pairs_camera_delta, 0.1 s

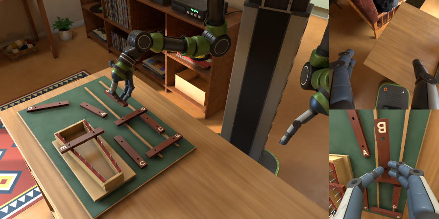R -174 -48 1092, -17 81 56, 67 -33 67, 8, tips 0 -9 144, 12 17 147, -12 17 147. L 373 97 683, -24 96 11, -91 -27 32, 126, tips 0 75 145, 12 -74 147, -12 -74 147. Base. Camera 752, 0 -76 -65

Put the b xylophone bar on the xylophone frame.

R: position x=+2 y=+14 z=-67 rotation rx=-6.0 ry=-23.0 rz=+0.8 grip=-8 thumb thumb_x=+0 thumb_y=+28 thumb_z=-18 index index_x=+0 index_y=-26 index_z=-12 middle middle_x=+0 middle_y=-25 middle_z=-12 | L: position x=+1 y=+0 z=+0
